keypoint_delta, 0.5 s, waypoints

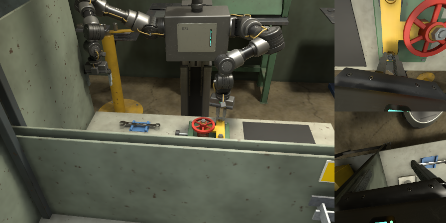R -398 816 1361, 0 100 0, 100 0 -7, 110. L 227 903 1141, 0 100 0, -94 0 35, 18. Camera 1019, -2 60 80, 100 4 0

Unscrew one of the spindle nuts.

R501499501499501499499501499 L502500500521500473477500530
